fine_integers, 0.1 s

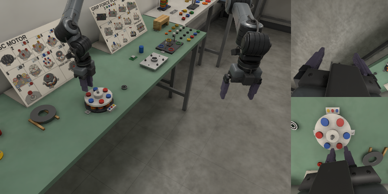R 379 -435 101, 0 0 -100, 92 -39 0, 30. L 570 169 228, 0 0 -100, 0 -100 0, 94. Base. Camera 1244 -185 788, -76 2 -65, 0 100 3
37876,-43519,10071,26137,17378,-22,2964,56998,16877,22843,31412,3,-2,9400,0,0,0

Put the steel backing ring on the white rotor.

37778,-43514,10872,26152,17393,-25,2965,56988,16877,22840,31416,2,-1,9400,-16,-8,-2
